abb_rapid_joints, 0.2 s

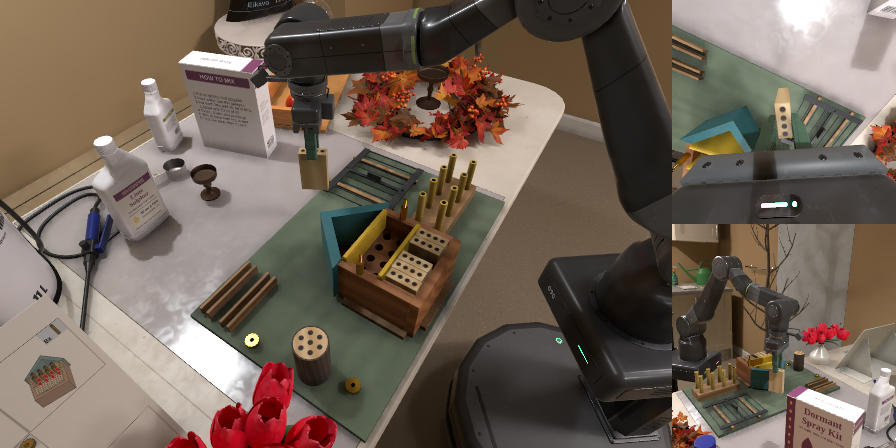R joints 23 50 52 0 79 -15, 622 -315 181, 0 0 -100, -15 -99 0, 20. Torso joints 380. Camera 610 354 671, -3 -69 -73, -100 7 -2
MoveAbsJ [23.5,49.7,51.7,0.1,78.5,-14.7], vmax, fine, tool0;
g_MoveTo 20.4;
Set_torso [380.0];

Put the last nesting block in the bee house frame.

MoveAbsJ [22.9,46.7,52.1,0.1,81.2,-12.6], vmax, fine, tool0;
g_MoveTo 0.4;
